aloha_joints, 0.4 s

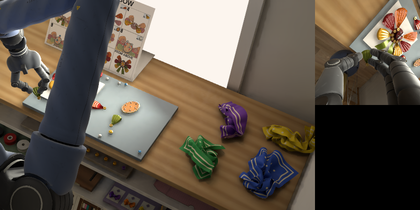R joints 134 -4 -114 118 -58 22 -102, 545 157 101, 16 -13 -98, 63 -74 21, 17, tips 0 -25 177, 15 16 178, -15 12 178. Torso joints 554. Camera -436 -730 1416, 63 27 -73, 47 -88 8
[2.339, -0.078, -1.995, 2.068, -1.007, 0.385, -1.778, 0.11, 0.000, -0.025, 0.177, 0.015, 0.016, 0.178, -0.015, 0.012, 0.178, 0.554]

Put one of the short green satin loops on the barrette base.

[2.321, -0.065, -1.996, 2.037, -1.049, 0.423, -1.605, 0.01, 0.000, -0.021, 0.176, 0.015, 0.014, 0.177, -0.015, 0.008, 0.177, 0.554]
